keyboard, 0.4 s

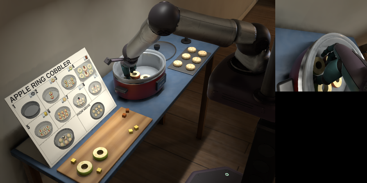R -63 826 1231, 7 100 2, -24 0 97, 44, tips 15 6 125, 15 88 125, 6 44 74, -10 40 66, -21 39 60. Base. Camera 890, -1 59 81, 100 2 0

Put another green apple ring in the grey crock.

> a3 r72 s13 q2
